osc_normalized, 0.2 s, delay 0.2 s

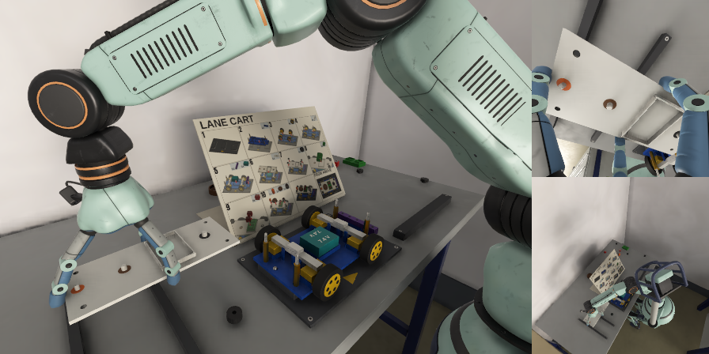R 364 433 80, -1 -7 -100, 1 -100 7, 142, tips 0 -99 137, 59 34 146, -61 34 146. Base. Camera -20 488 360, 71 -60 -37, -64 -77 0

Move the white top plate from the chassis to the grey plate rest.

[0.002, 0.108, -0.100, 0.000, 0.000, 0.000, -0.78, 0.000, 0.000, 0.000, 0.000, 0.000, 0.000, 0.000, 0.000, 0.000, 0.000, 0.000, 0.000]
